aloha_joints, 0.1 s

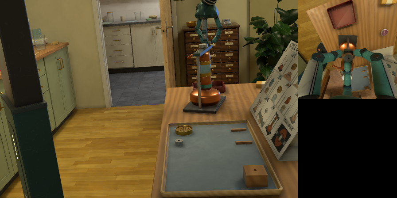R joints 12 67 30 40 -108 79, 650 -51 263, 0 0 -100, 14 -99 0, 36, tips 0 -25 152, 24 14 152, -23 13 152. Torso joints 843. Base. Camera -284 -1184 484, 46 83 -30, 86 -50 -9
[0.206, 1.174, 0.519, 0.690, -1.889, 1.377, 0.25, 0.000, -0.025, 0.152, 0.024, 0.014, 0.152, -0.023, 0.013, 0.152, 0.843, 0.000, 0.000, 0.000]

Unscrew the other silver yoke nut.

[0.209, 1.131, 0.613, 0.709, -1.882, 1.472, 0.24, 0.000, -0.025, 0.152, 0.023, 0.014, 0.152, -0.023, 0.014, 0.152, 0.843, 0.000, 0.000, 0.000]
